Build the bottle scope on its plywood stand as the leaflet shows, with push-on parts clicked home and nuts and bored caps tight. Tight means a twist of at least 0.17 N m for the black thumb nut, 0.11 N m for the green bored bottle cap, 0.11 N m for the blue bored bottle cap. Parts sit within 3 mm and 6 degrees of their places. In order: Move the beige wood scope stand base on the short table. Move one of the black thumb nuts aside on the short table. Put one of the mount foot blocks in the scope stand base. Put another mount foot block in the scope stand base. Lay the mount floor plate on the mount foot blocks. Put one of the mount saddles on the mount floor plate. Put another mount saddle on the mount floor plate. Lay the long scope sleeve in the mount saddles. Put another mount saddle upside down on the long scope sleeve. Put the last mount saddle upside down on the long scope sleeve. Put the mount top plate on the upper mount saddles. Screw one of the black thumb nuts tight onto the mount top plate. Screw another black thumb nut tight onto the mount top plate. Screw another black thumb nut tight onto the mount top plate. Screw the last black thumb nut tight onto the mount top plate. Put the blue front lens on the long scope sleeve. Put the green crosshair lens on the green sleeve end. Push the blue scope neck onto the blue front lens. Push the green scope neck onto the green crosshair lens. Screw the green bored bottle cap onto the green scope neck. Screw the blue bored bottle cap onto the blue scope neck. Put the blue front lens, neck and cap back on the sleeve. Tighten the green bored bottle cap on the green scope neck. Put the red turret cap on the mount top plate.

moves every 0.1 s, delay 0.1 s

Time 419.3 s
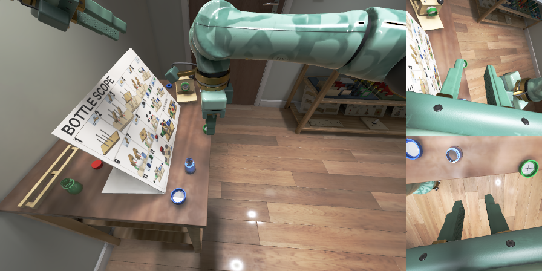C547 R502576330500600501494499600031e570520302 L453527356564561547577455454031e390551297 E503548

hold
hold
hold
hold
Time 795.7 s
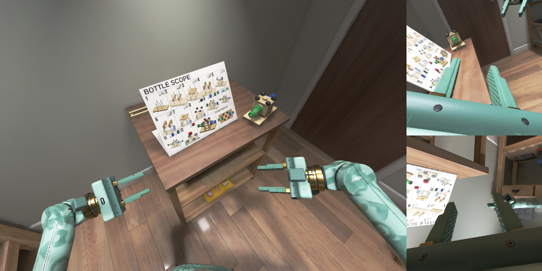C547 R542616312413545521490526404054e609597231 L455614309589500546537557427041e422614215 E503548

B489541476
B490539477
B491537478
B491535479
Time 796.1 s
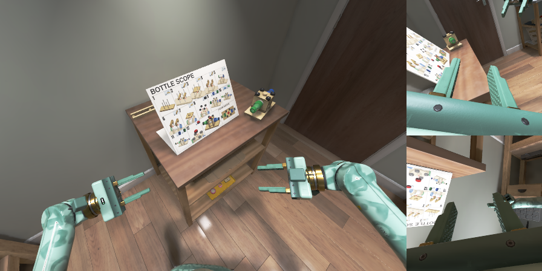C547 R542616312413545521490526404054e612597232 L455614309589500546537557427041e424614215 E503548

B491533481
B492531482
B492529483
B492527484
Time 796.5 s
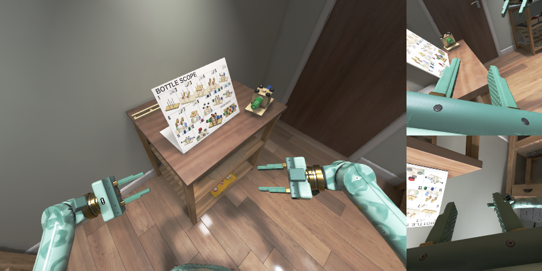C547 R542616312413545521490526404054e612597232 L455614309589500546537557427041e424614215 E503548

B494524485
B494522487
B494520488
B495518490
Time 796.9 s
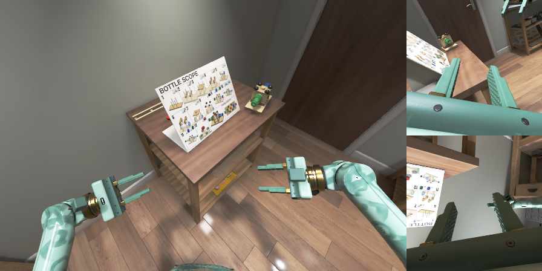C548 R542616312413545521490526404054e611597231 L454614309589500546537557427041e423614214 E503548

B496515491
B497513492
B498510494
B498508496
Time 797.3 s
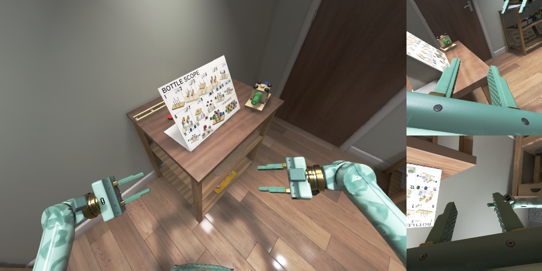C547 R542616312413545521490526404054e612597232 L454614309589500546537557427041e424614214 E503548

B498505497
hold
B501504497
B505513490
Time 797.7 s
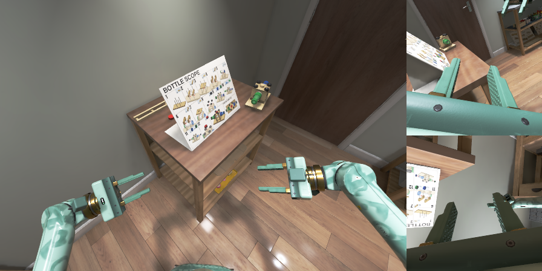C547 R542616312413545521490526404054e612597232 L455614309589500546537557427041e424614215 E503548

B509524479
B514535470
B518545462
B520552456
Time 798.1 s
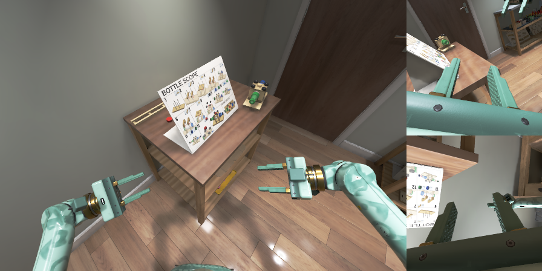C547 R542616312413545521490526404054e611597233 L454614309589500546537557427041e424614215 E503548

B522556452
B524558450
B523556452
B521553455
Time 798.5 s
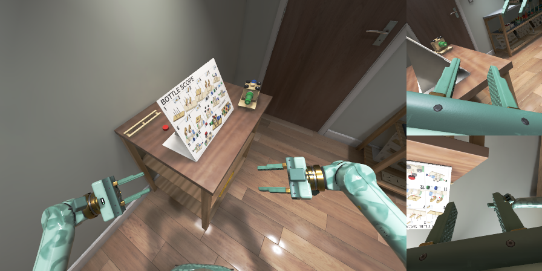C547 R542615312413545521490526404054e612597232 L455614309589500546537557427041e425614215 E503548

B518546461
B515538468
B510527477
B505515487
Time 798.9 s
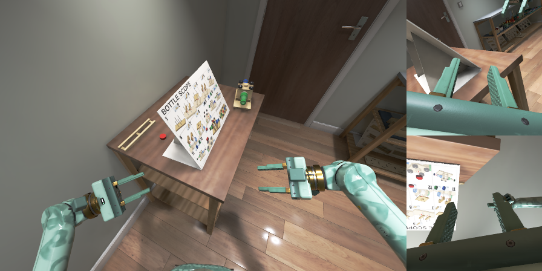C548 R542616312413545521490526404054e611597231 L455614309589500546537557427041e424614215 E503548

hold
hold
hold
hold
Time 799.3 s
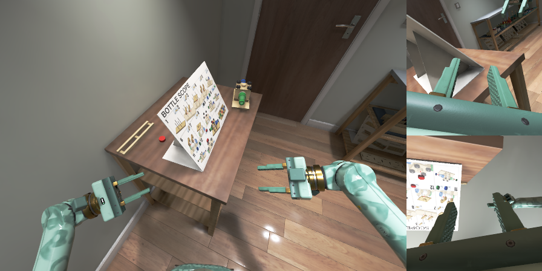C547 R541616312413545521490526404054e611597232 L454614309589500546537557427041e424614215 E503548

hold
hold
B500501499
B501509494
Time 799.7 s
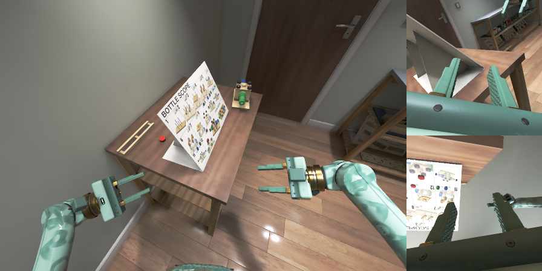C547 R542616312413545521490526404054e612597232 L454614309589500546537557427041e424614214 E503548

B502522485
B503533476
B504539471
B504539472
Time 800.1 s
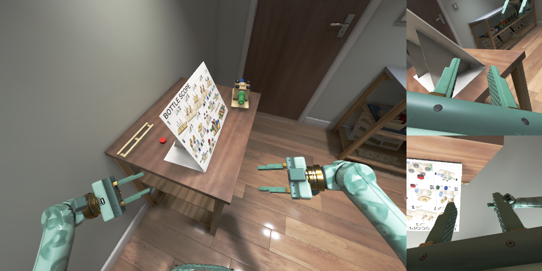C547 R542616312413545521490526404054e610597231 L455614309589500546537557427041e422614216 E503548

B503530478
B502516489
hold
hold
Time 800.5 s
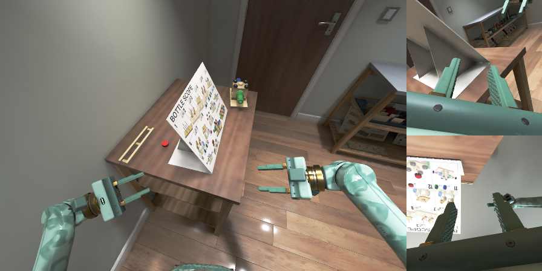C547 R542616312413545521490526404054e612597232 L455614309589500546537557427041e425614214 E503548

hold
hold
L500499503502501503500
L501497507506502507500
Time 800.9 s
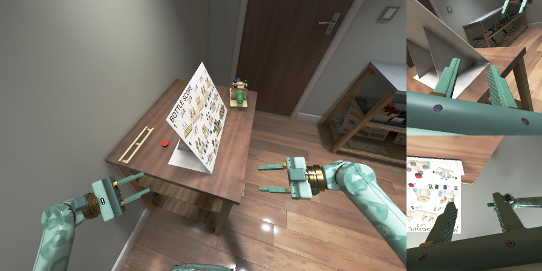C547 R542616312413545521490526404054e612597232 L455614309589501546537557427041e424614215 E503548

L502495512511504513500
L502494518515505518500
L502492522518506522500e492504530
L502492523520506524500e493504533
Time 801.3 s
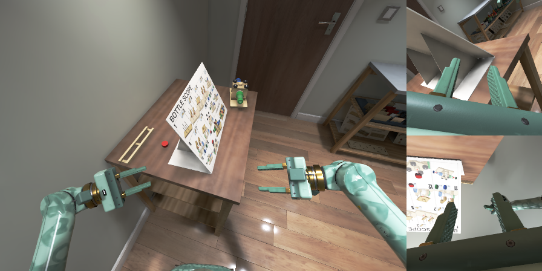C547 R542616312413545521490526404054e612597232 L455613314590510541522573435041e421615222 E503548

L501492525520506524500e491502534
L501493525520507524503e491500534
L501495523520509524500e491498535
L501497521519512523503e490496534
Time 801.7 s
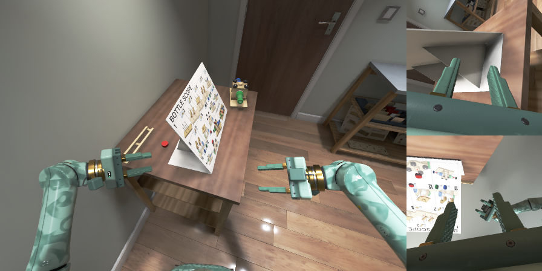C547 R542616312413545521490526404054e612597232 L456609325587530538486591461045e417616236 E503548

L500499520518514523500e489493534
L500501519518515522504e491492533
L500502518517516522500e493492532
L500502519517516522500
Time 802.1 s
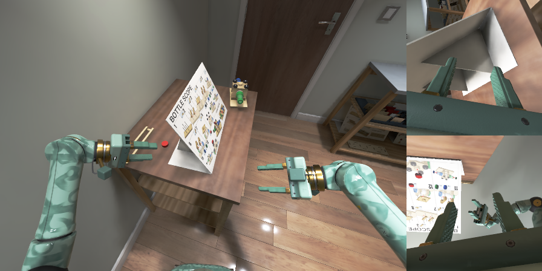C547 R542616312413545521490526404054e612597232 L456609334581549532450586494052e413613252 E503548

L500502519516518521500
L500502518515520520500
L499502518514521519500e499486532
L499502518513522519500e502485532
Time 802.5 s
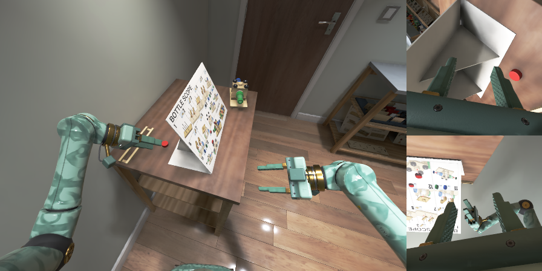C547 R542616312413545521490526404054e612597232 L456611344569568524428560536052e411607269 E503548

L500503518513523519500e504486530
L499505518513523519500e506486527
L500509519510525516500e510486526
L500513519508527515500e513485527
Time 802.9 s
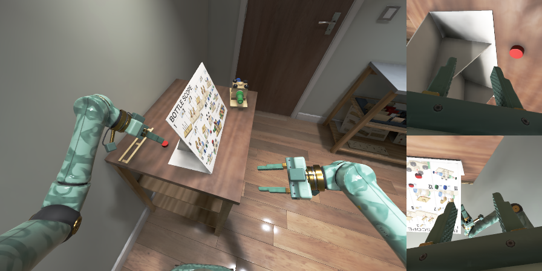C547 R542616312413545521490526404054e612597232 L456613352555582516435530570052e413600282 E503548

L500518520506528514500e516485526
L500520520506528514500e519485525
L499521519506528514500e521485522
L499521519506528514500
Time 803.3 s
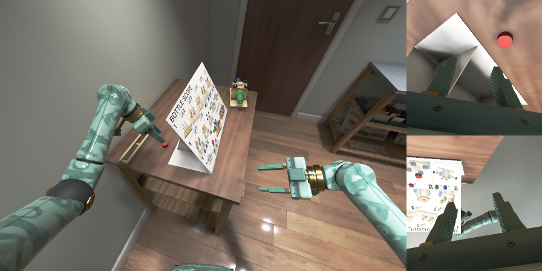C547 R542616312413545521490526404054e612597232 L456621361541591503467512594052e421593293 E503548

L499520519506526513500
L499517517506523512500
L499512512504517509500
L499507508503510505500
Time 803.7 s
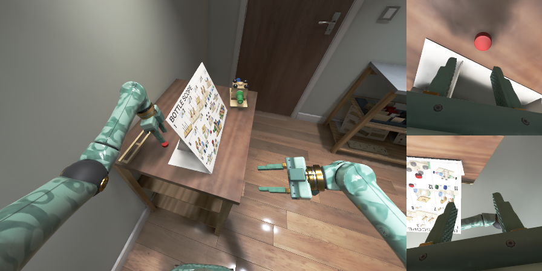C547 R542616312413545521490526404054e612597232 L456629368526597498501502600052e427587299 E503548

L500504504502504502500
L501501501501501501500
hold
hold
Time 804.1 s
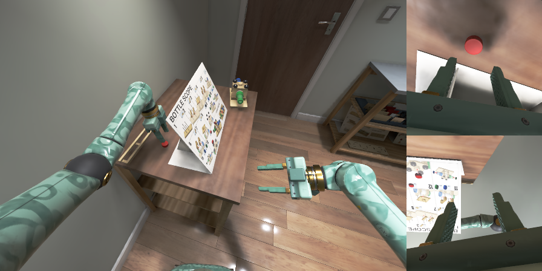C547 R542616312413545521490526404054e612597232 L455631370520598498511500599052e429585301 E503548

L498506499
L497512498
L496517497
L496519498
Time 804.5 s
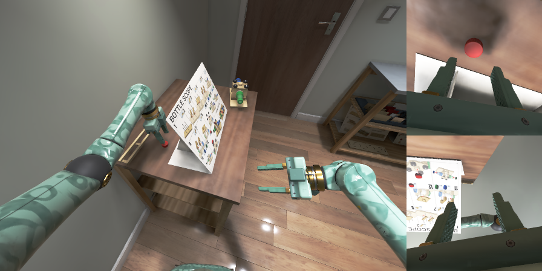C547 R542616312413545521490526404054e612597232 L455635370520598498510500599052e429587300 E503548

L498517499
L499514499
L500512499
L500510500
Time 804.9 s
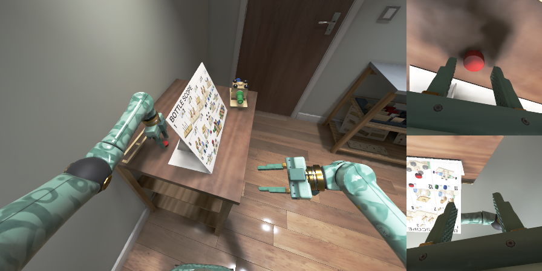C547 R542616312413545521490526404054e612597232 L454641369520598498510500599052e429587300 E503548

L500505500
hold
hold
L500499499500500500497
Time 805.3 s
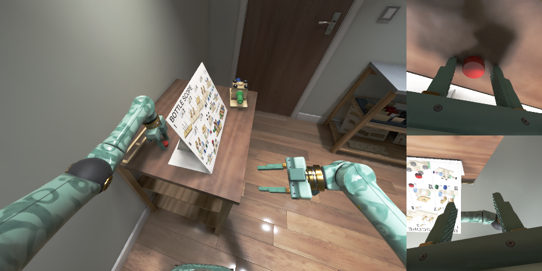C547 R542616312413545521490526404054e612597232 L454644369520598498510500599052e429588300 E503548

L500499499500500500497
L500500500500500500497
hold
L500499500500500500497
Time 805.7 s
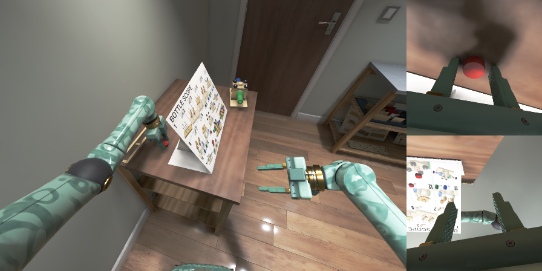C547 R542616312413545521490526404054e612597232 L454644369520598498510500599046e429588300 E503548

hold
L500499499500500500497
hold
L499500500500500500497
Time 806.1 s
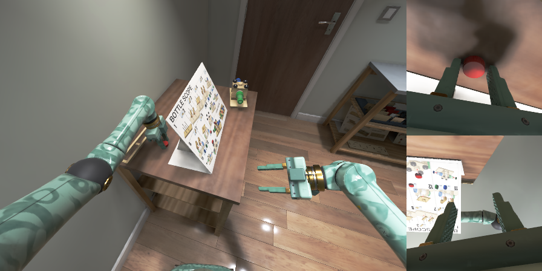C547 R542616312413545521490526404054e612597232 L454644369520598498510500599040e429588300 E503548

hold
L500499500500500500497
hold
L500499499501500500497
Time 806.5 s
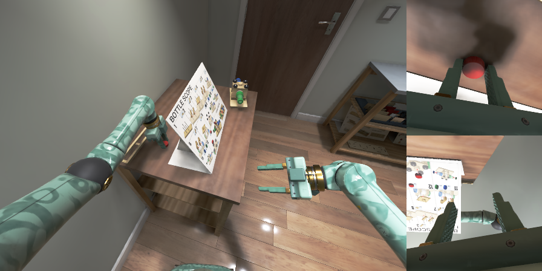C547 R542616312413545521490526404054e612597232 L454644369520598498510500599034e429587300 E503548

L500500499
L500500500500500500497
hold
L500499500500500500497
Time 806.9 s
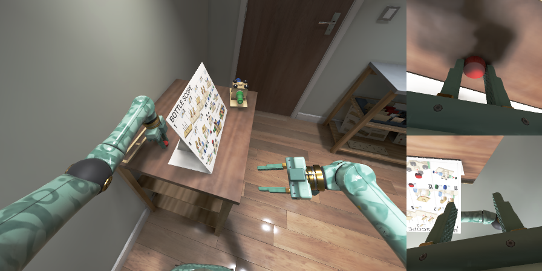C547 R542616312413545521490526404054e612597232 L454644369520598498510500599030e429588299 E503548

L500495499500500500497
L500489499500500500497
L500481500500500500497
L500476500500500500497
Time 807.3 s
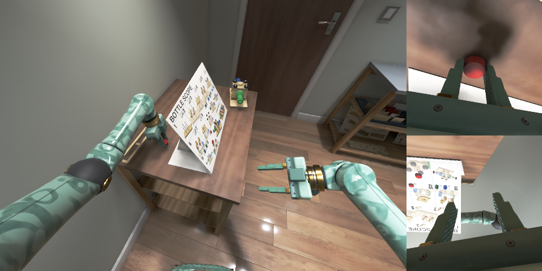C547 R542616312413545521490526404054e612597232 L454641369520598498510500599030e429588299 E503548

L500479499500500500497
L500486499500500500497
L500493500499500500497
hold
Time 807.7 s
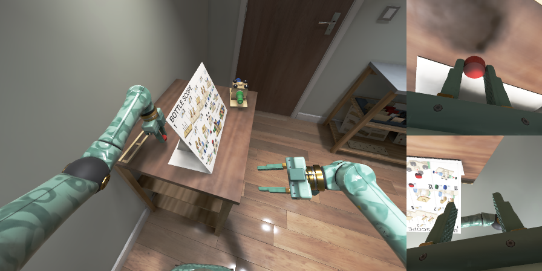C547 R542616312413545521490526404054e612597232 L454633369520598498510499599030e428587300 E503548

L500499499500500500497
hold
L500500500500500500497
L500500500500500500497
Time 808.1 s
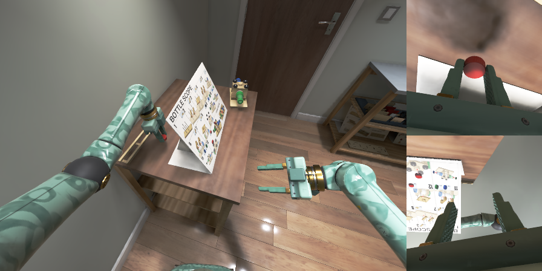C547 R542616312413545521490526404054e612597232 L454633369520598498510500599030e428587300 E503548

L500499500500500500497
L499499499500500500497
L499495500501500499497
L499488502502500498497
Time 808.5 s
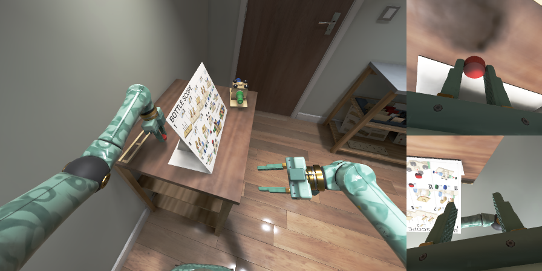C547 R542616312413545521490526404054e612597232 L454632369521598498510499599030e427587300 E503548

L498475505504499496497
L496459507506498494497
L494450509507498492497
L494445510507499491497
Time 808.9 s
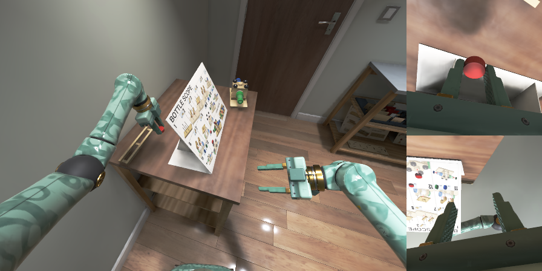C547 R542616312413545521490526404054e612597232 L452616373529595507508490599030e423585301 E503548

L496443510508499491500
L499442509509498491500e494486508
L505443508509498490500e498487508
L511443509511498488500e499488507
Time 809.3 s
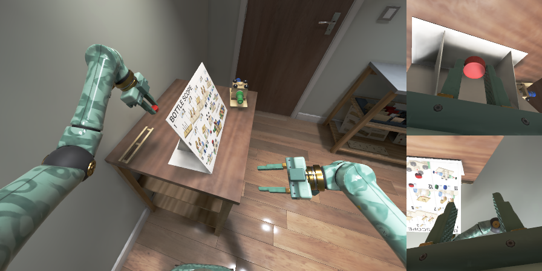C547 R542616312413545521490526404054e612597232 L451594376540590519503478598030e420580303 E503548

L517442509512497487500e503491505
L521443507513497486500e507493506
L523445506513497487500e510494506
L522448506512497487500e513493506
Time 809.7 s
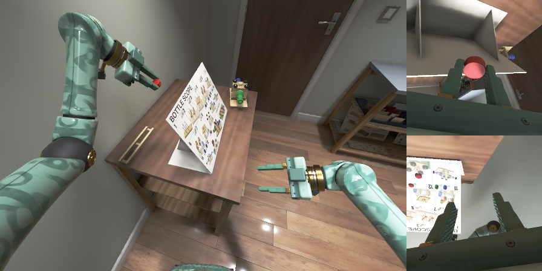C547 R542616312413545521490526404054e612597232 L459569380555576536493461592030e421575306 E503548

L519455505510498489500
L513469503508499493500
L507483501505499496500
L502494500
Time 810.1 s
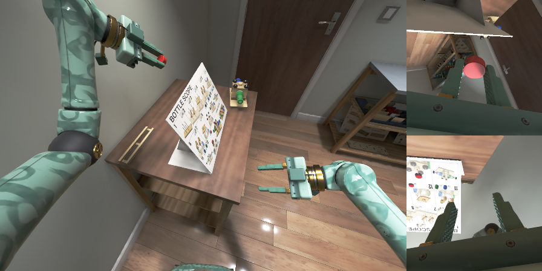C547 R542616312413545521490526404054e612597232 L466553382563562547485451586030e426572308 E503548

L501498500500500499500
hold
hold
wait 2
L499500499500500500497 B500496500
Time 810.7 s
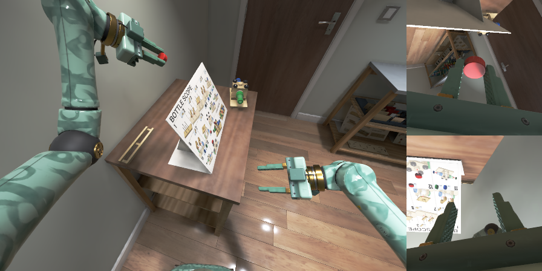C547 R542616312413545521490526404054e612597232 L467552382564561547484450585030e426572309 E503548

L500500499500500500497 B500490500
L502499499500500500497 B499484500
B498477500
B498470500
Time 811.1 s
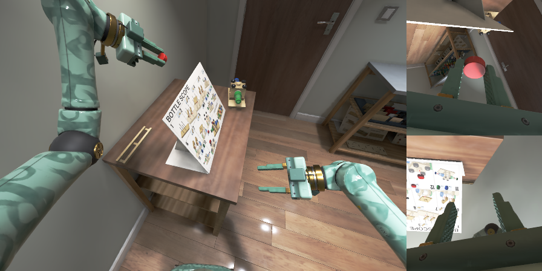C548 R542616312413545521490526404054e613597232 L467552382564561547484451585030e428572308 E503548

B499464500
B498459501
B498455501
L500499499500500500497 B498450501
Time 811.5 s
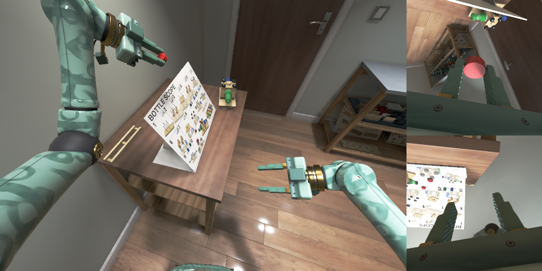C548 R542616312413545521490526404054e614597232 L466552382564561547484451586030e429572308 E503548

L501499500500500500497 B497446501
B497444500
B497443500
L499500499500500500497 B497442501
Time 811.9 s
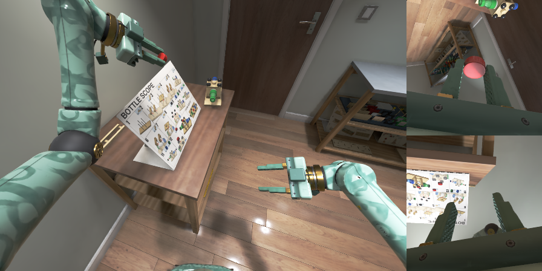C547 R542616312413545521490526404054e612597232 L466552382564561547484451586030e426572309 E503548

L499500499500500500497 B497442501
L501499499500500500497 B497444501
L500500500500500500497 B497446501
B498449500
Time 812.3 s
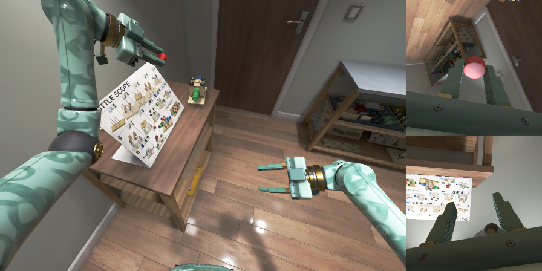C547 R542616312413545521490526404054e611597232 L466552382564561547484451586030e426572308 E503548

B498452500
B498458500
B498463501
L497499499500500500497 B498468501
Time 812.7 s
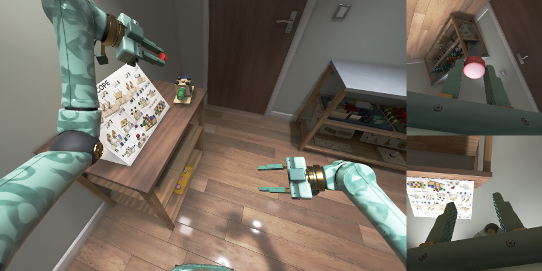C547 R541616312413545521490526404054e611597232 L466552382564561547484451586030e426572308 E503548

L499499499500500500497 B499474500
L499499500500500500497 B499480500
L499500500500500500497 B499488500
B500495500
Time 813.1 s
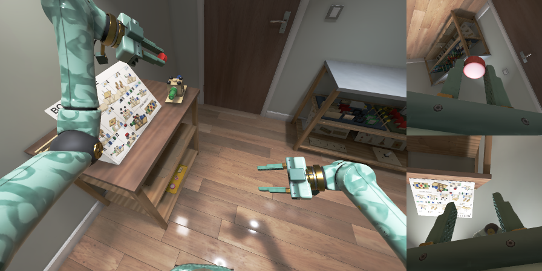C547 R541616312413545521490526404054e611597232 L466552382563561547484451586030e426572308 E503548

B501499500
B503499500
L500500500500500500497 B506499500
L501500500500500500497 B508499500
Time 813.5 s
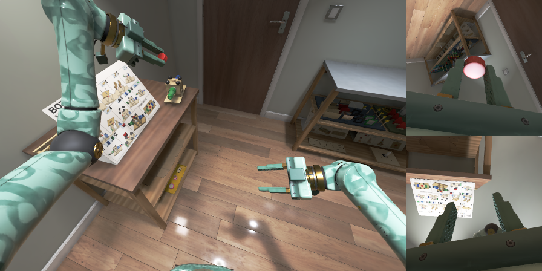C547 R542616312413545521490526404054e612597232 L467552382564561547484451585030e427572309 E503548

B510498500
L499499500500500500497 B512497500
L500499500500500500497 B514497500
L501500500500500500497 B517496501
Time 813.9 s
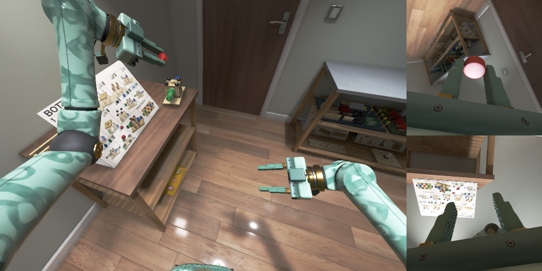C547 R542616312413545521490526404054e612597233 L466552382564561547484451586030e426572310 E503548

L500500500500500500497 B518496501
B520495500
B522495500
L500500500500500500497 B523495500
